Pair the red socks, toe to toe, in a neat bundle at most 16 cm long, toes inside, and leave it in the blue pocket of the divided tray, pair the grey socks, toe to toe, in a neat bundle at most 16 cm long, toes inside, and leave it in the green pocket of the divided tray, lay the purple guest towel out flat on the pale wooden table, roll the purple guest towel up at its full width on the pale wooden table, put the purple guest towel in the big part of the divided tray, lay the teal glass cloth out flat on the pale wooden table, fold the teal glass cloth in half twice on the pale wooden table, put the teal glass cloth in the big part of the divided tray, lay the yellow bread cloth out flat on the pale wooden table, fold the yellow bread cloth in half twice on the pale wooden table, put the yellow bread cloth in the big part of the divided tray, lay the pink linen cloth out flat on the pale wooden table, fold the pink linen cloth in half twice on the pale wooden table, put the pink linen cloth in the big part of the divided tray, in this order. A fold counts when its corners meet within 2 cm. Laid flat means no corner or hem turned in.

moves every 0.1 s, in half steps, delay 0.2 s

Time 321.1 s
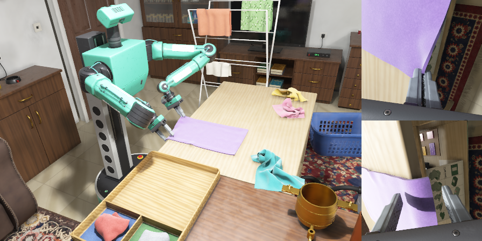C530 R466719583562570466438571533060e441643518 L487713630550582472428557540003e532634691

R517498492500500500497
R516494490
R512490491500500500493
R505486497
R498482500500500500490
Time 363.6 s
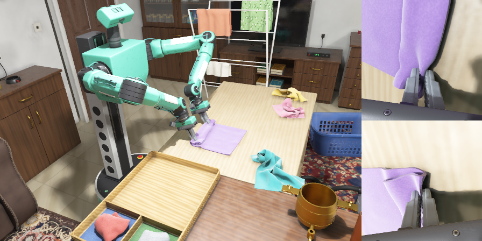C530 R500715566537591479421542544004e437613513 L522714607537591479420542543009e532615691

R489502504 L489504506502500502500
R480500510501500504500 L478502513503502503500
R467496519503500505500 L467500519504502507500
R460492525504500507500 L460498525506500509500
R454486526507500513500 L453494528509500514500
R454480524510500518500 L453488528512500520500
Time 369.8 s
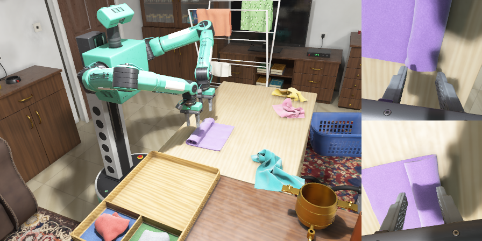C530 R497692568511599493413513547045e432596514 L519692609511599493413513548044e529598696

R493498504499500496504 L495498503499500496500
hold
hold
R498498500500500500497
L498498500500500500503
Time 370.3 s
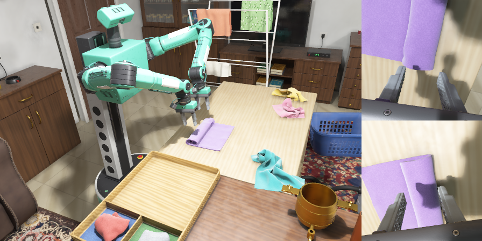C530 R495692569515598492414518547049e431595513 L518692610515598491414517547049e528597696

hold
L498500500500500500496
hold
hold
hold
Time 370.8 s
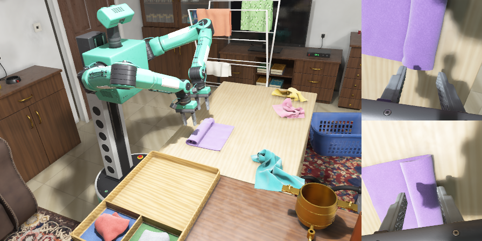C530 R495692569515598492414518547046e431595513 L518692610515599491414517547046e528597696

R497510503497500495504 L493508504496500493500
R493522506491500488500 L487520505493500485504
R489536506487500478500 L481534506489498478500
R489542504486498472500e519510512 L480542504486498474500e504516472
R490544502486498474500 L486542501487498476500e504522471
R494542501490498480500 L493538497490500480500
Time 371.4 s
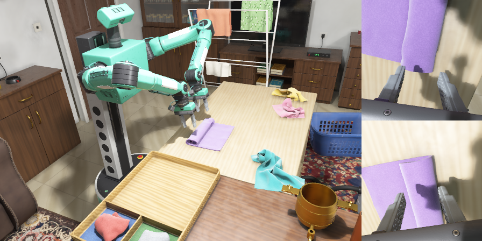C530 R494697570526595485416530545050e433596515 L515697611526595486416530545050e529599693

R498540500e513552493 L499538496493500487500
R504538499e505560485 L501536496
R507534496e504552489 L507536496
R511532496 L511534496e508542500
R511522494500500498500 L515524495e508542509
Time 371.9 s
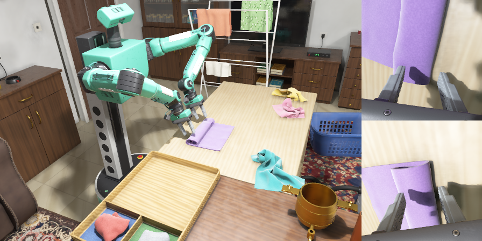C530 R494708570537591480420542542050e436607514 L515708610538590480420543542050e530607689

R507518494 L512516497e506536511
R503508497 L508506498e504520507
hold
hold
hold
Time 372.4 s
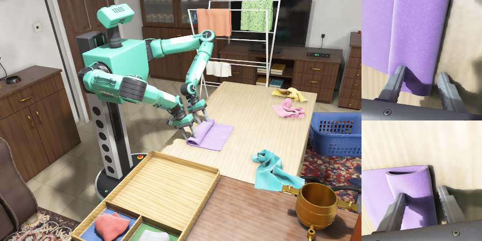C530 R497713568538590480420543542050e437610514 L518713609538590480420543542050e532613690

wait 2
L500498498
R500500500
hold
L498498500
hold
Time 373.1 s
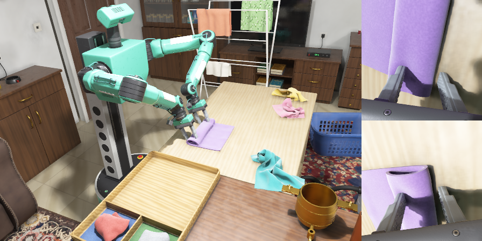C530 R497713568538590480420543542050e437610514 L518713609538590480420543542050e532613690

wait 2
R498500500 L498500500
R498502500 L500502500
R500502500500500500494 L500502500500500500494
L502502500
R502504500500500500493 L502504500500500500492
R502502500500500500492 L504506499
R502500500500500500490 L504504499500500500496
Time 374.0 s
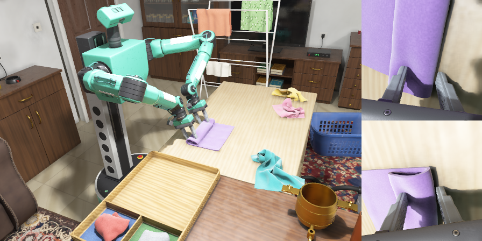C530 R497714568537590480420543542039e438611514 L518713609538590480420543542037e532614690

R502500498500500500495 L502502500
R502502498500500500497 L500502500500500500493
R502502498 L502502500
R504502499500500500490 L502502500500500502494
R504502499
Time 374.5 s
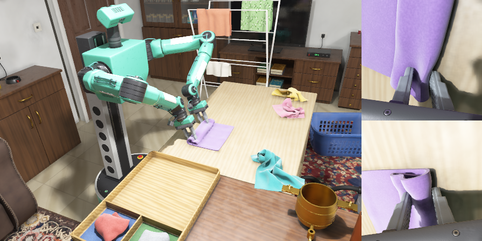C530 R498714568537591480420542542027e438611514 L519714608538590479420543542026e532614690

R502502498500500500496 L500504500502500500494
R502502498 L502504500
R502502498498500500491 L502504500500500500493
R503502497498500500491 L504504499500500502492
hold
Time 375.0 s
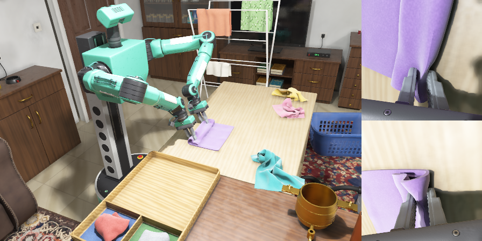C530 R499715567538591480420542542013e438612514 L520714608538590480420543543013e532614690

L502504500
R500502498
L500502502
L500502502500498500490
hold
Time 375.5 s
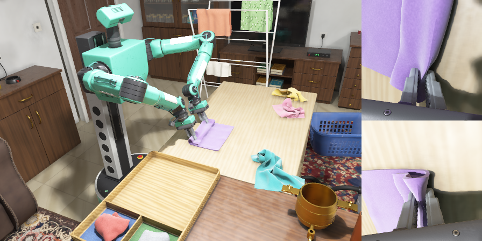C530 R499714567537590480420543542013e438611514 L520714608537591480420543543012e532614690

L498506502500500502495
R500500500 L498504502502500502495
L498504502502500502495
R498502498
R498502498500500500490 L498504502
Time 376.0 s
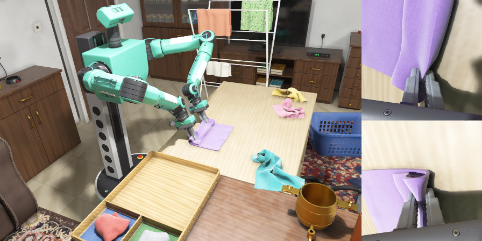C530 R499714567537590479420543542013e438611514 L520713607538590480420543542009e532614690

L498504502500500500500
R498502500500500500494
R498504500500500500494
R498504500500500500494
hold
hold
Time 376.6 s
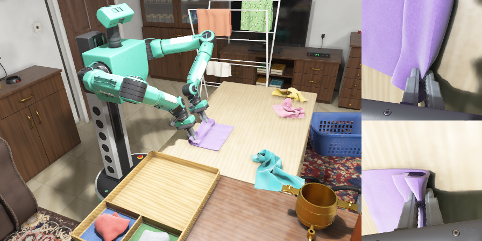C530 R499714567538590480420543542011e438611514 L520713607538590480420543542009e532614690

R491504504500502502500 L487506507503500503500
R480504510501502504500 L478506513503500505500
R467502517502502508500 L465508520504502507500
R458498521504502509500 L456510526506502511500
R454490524507502513500 L452504527509502514500
R456484522508502517500 L452498525510500518500
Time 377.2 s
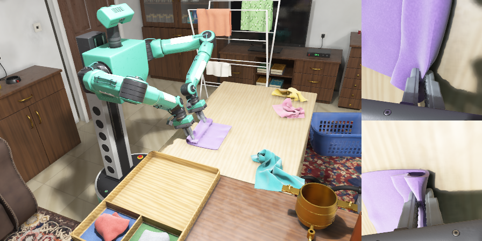C530 R494714570534592481419540544011e438611514 L515713610535592481419540544009e532614691

R459474519510500518500e489474498 L458486523510500520500
R466466515510500520500 L467472519513500522500e496472509
R484458510514500526500 L484462512516500525500e496466509
R498458502515500530500 L498460502516500529500e496470509
R511462494517500531500 L513464493517500531500
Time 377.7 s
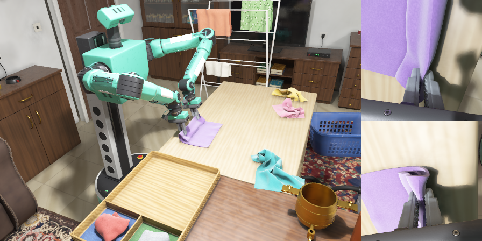C530 R485707575519598489414522547011e435605513 L506708615518598490414521547008e531609693

R516470490517500531500 L518472490517500531500
R522478487517500533500 L520480488517500531500
R521488485517500533500 L520490488517500531500
R521494485517502531500 L520494488517500531500
R524496487517502531500 L522494487517500531500
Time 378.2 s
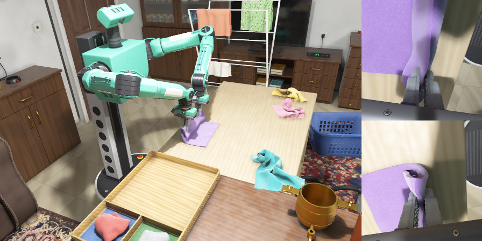C530 R490700572491600504413490548011e434606512 L511702612491599505413490548007e531609693

R522498487517500531500 L522492489519500531500
R522500487517500531500 L524494489517500531500e499530459
R523502485517500531500 L524500489517500531500
R525508482517500531500 L524508487516500529500
R525516484516500529500 L526518486516500529500
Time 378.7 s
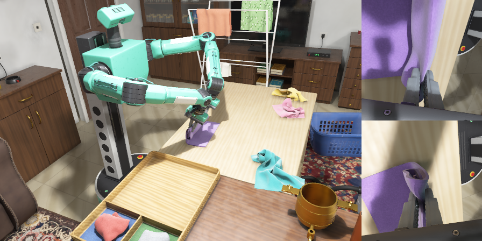C530 R497700568464592519420460544010e440616516 L518701609464591520420459544007e531617685

R524524489516500529500 L530526485516500529500
R522526489515500530500 L524530489516500527500
R518528490514500526500 L516530490515500523500
R513526495510498518500 L509524494510500518500
R506522499507498513500 L503518497507500513500e485530460
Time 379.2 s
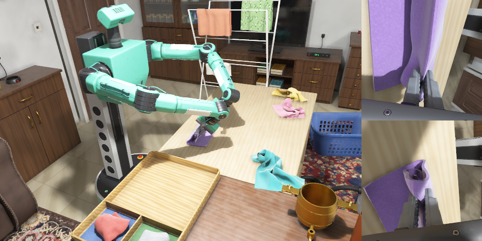C530 R504706564443576531433436537010e450631526 L524707605443576531434435537007e529631670

R502510502 Le490514471
R498502500501500504500
hold
hold
R498496500 L500500500500500500503
